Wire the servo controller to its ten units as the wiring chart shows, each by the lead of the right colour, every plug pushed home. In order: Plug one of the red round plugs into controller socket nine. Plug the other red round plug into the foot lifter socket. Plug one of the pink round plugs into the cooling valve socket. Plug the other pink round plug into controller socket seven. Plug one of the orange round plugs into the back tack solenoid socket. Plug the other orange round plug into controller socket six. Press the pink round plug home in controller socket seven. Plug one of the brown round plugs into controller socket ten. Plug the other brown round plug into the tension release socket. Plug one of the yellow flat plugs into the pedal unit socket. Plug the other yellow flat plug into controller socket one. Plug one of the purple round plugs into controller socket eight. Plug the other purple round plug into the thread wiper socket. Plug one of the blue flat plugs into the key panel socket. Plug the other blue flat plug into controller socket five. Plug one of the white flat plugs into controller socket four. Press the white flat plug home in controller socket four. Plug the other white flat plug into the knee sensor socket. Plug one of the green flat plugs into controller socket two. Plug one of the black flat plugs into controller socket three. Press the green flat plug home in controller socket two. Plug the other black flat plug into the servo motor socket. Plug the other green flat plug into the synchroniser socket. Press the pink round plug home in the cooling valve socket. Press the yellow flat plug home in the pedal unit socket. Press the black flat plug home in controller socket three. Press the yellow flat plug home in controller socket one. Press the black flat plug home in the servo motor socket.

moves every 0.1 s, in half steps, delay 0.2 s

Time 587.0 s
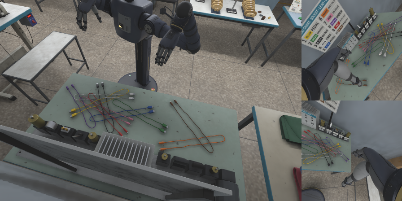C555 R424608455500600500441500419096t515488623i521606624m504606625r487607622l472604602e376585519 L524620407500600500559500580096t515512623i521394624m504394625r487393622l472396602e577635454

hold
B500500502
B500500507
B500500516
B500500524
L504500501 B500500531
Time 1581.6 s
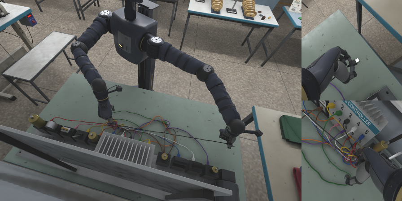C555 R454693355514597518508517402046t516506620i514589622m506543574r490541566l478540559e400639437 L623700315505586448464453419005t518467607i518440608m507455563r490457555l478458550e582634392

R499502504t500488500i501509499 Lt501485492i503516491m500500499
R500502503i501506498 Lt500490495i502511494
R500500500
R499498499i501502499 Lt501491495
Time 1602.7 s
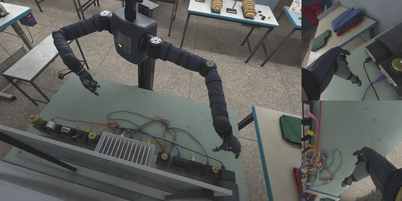C555 R428677390584534459469594515071t515488623i515604624m506543574r490541566l478540559e357643477 L610690301496598481405502530064t515507624i515399625m506456574r490460566l479461560e586632399

L462494535501480501500i500513500e510504516
L452492545501474501500t500497498i500513500e508502517
L445490552501470501500t500491499i500513500e508498514
L439490555501468501500t500489500i500512500e504500510
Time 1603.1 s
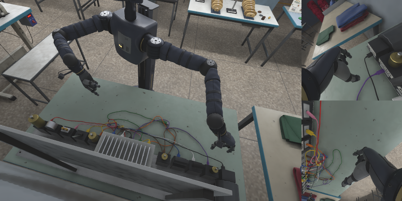C555 R428677390584534459469594515071t515488623i515604624m506543574r490541566l478540559e357643476 L603689309498598481401501516044t515496624i515417625m506456574r490460566l479461560e588632402

L437490556501466501500t500488500i500512500
L436490558501466501500t500490500i500511500
L435490559501466501500t500491500i500505500
L435492559501466501500t500491500i500504500
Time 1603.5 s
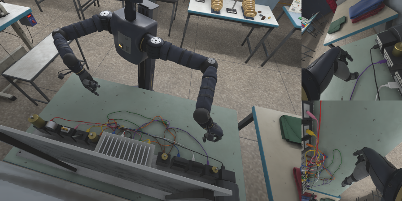C555 R428677390584534459469594515071t515488623i515604624m506543574r490541566l478540559e357643476 L590687320502598481400501492023t515482624i515432625m506457574r490460566l479461560e589632404

L436492558504466501500t500499500i500503500
L433496552504466501500t501489497i502515496m500500498r500500499l500500499
L429500548501468501500t500496500i500501500m501500500r500500501l501500500
L428506541501470501500r500500501l500500501e480492472
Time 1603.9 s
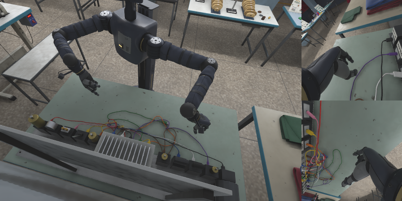C555 R428677390584534459469594515071t515488623i515604624m506543574r490541566l478540559e357643476 L576685333506598483405500468011t515474624i516439625m506457574r490460565l479461559e588631402

Re500500500 L431506535501470501500t500501501i499497501m500500501l500500501e479480465
Re500500500 L433508529501472501500i499497500e473472462
L436508527501476501500e473476464
Re499496499 L440508525501476501500e473480464
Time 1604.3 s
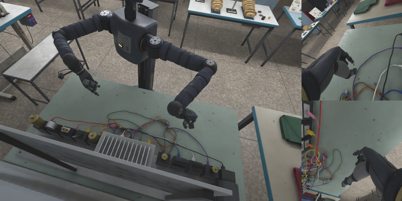C555 R428677390584534459469594515071t515488623i515604624m506543574r490541566l478540559e357643477 L562687340509598484414500449009t515471624i516438625m506457574r490460566l479461560e584628395

L445506524501478501500e475486469
L449506522501480501500e476492473
Re499498501 L453504518501480501500e479492476
L456506518501482501500e479498479
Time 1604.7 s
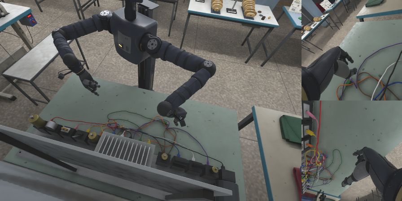C555 R428677390584534459469594515071t515488623i515604624m506543574r490541566l478540559e357641477 L550688345511598486424500435010t516471624i515436625m506456574r490460566l479461560e579625388

L459504518501484501500e480500480
L460502517501484501500e485500482
Re501502501 L463502514500484500500e485502482
L465504515500486500500e483496483
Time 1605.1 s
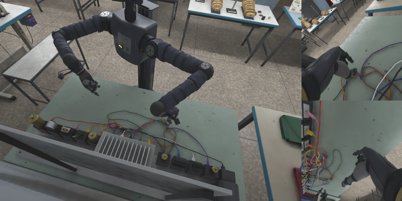C555 R428677390584534459469594515071t515488623i515604624m506543574r490541566l478540559e357642477 L541689349513598488432500426010t516471624i515436625m506456574r490460566l479461560e575625384

L457506520501484501500e470466479
L439502524499476501500e446420469
L421506531499470501500e425410461
L412514533501468501500e422436461
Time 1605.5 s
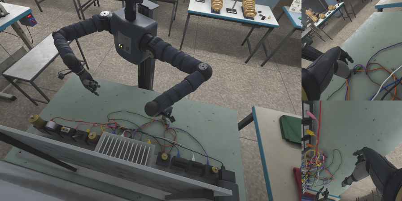C555 R428677390584534459469594515071t515488623i515604624m506543574r490541566l478540559e357643476 L532690353515598490443500418010t516471624i515436625m506456574r490460566l479461560e568617379

L415526533501470501500
L421540531500476503500
L428548526500482503500
L439546524500486503500
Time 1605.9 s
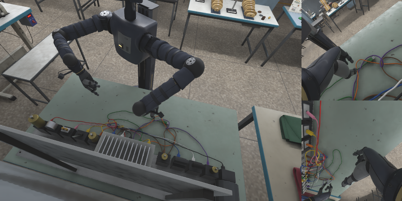C555 R428677390584534459469594515071t515488623i515604624m506543574r490541566l478540559e357643477 L514695360517598493462500408010t516471624i515436625m506456574r490460566l479461560e551607370

L450536518500490503500
L466526511500494503500
L480518506500496503500
L491508503
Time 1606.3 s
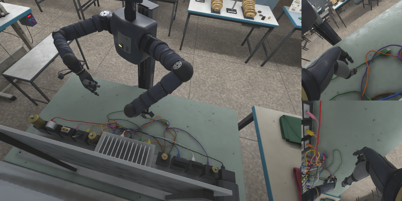C555 R428677390584534459469594515071t515488623i515604624m506543574r490541566l478540559e357643477 L502704364517598495469500405010t516471624i515436625m506456574r490460566l479461560e540608365

hold
hold
hold
L503502500
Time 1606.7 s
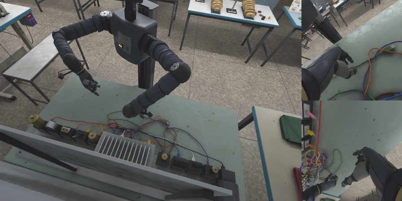C555 R428677390584534459469594515071t515488623i515604624m506543574r490541566l478540559e357643477 L501705365516599495470500405010t516471624i515436625m506456574r490460566l479461560e539608365

L503504500
L506508500500502500500
L506508500
L506508500500502500500
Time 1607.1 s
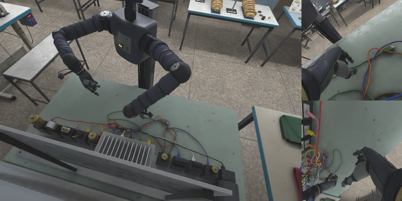C555 R428677390584534459469594515071t515488623i515604624m506543574r490541566l478540559e357643477 L502706365516599495469500405010t516471624i515436625m506456574r490460566l479461560e539609365

L504510499500502500500
L504510499500502500500
L503508500500504500500
L504508501
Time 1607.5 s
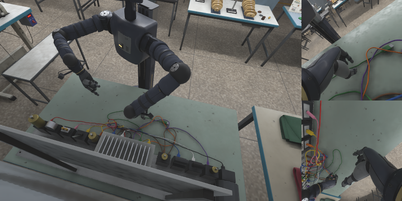C555 R428677390584534459469594515071t515488623i515604624m506543574r490541566l478540559e357643477 L503708365516599495468500405010t516471624i515436625m506456574r490460566l479461560e538610365

L506508500
L506508500500502500500
L503510500
L500510500
